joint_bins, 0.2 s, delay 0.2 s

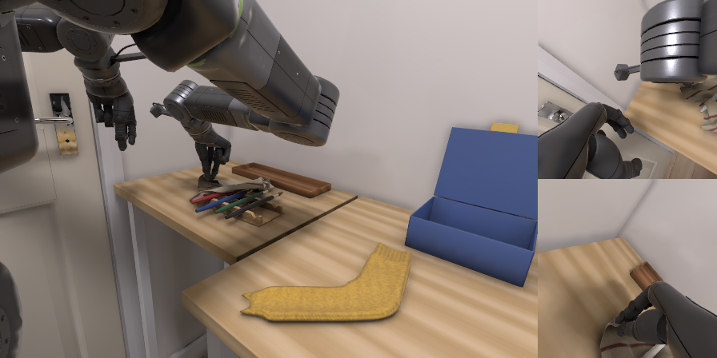R joints 56 46 -63 94 29 -84 80, 548 -308 39, 0 0 -100, 81 -59 0, 0, tips 16 39 126, 25 48 125, 9 52 127, -10 42 56, -22 42 51. L joints 87 -4 -90 94 49 -97 98, 427 -132 152, 1 0 -100, -100 -5 -1, 38, tips 15 -20 125, 24 -73 126, 7 -73 125, -10 -40 66, -22 -39 60. Torso joints 328. Base. Camera -242 -285 273, 93 -22 -30, -22 -97 3

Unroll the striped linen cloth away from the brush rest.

132 123 127 122 131 134 116 0 128 128 128 128 128 128 128 128 128 128 128 128 128 128 128 128 128 128 128 128 128 128 101 128 128 128 128 128 128 128 128 128 128 128 128 128 128 128 128 128 128 128
